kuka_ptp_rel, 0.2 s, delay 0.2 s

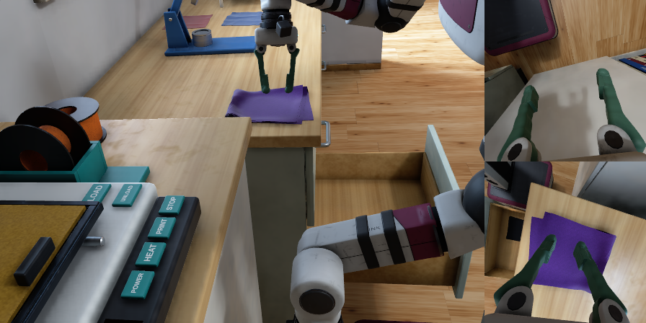R joints 7 41 118 67 -107 120, 373 -308 824, 1 35 -94, 100 1 1, 32. L joints -7 -10 79 -11 -73 0, 284 212 569, 0 0 -100, 0 100 0, 100. Torso joints 719. Camera 276 648 1239, 17 -83 -53, -99 -14 -9

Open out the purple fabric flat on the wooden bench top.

R: PTP_REL {A1 -0.51, A2 0.30, A3 -0.05, A4 0.83, A5 0.56, A6 -0.07}
L: PTP_REL {A1 -0.04, A2 -0.06, A3 0.05, A4 -0.09, A5 -0.01, A6 0.01}
